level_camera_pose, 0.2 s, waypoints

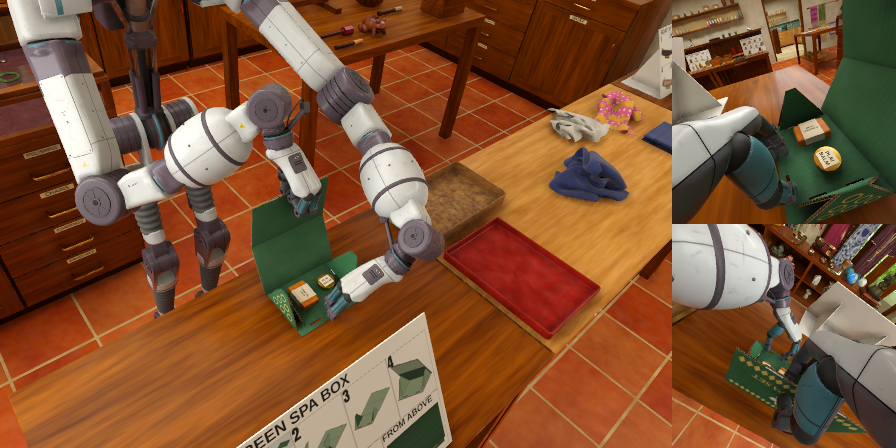R -24 762 866, -12 98 15, 64 19 -74, 0, tips 25 37 134, 29 59 133, 8 57 80. L 104 943 746, -25 95 19, 73 5 68, 45, tips 22 -26 153, 30 -90 155, 6 -92 155. Base. Camera 968, 6 68 73, 100 -9 0
R494691467488598515564519426000t500500500i500500500m500500500 L526736436475595519573505568045t500500500i500500500m500500500 B500500500

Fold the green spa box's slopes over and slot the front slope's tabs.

R487694475496600505565506424001t500500499i500500499 L525739437475595519573506568047t499502500m500500501
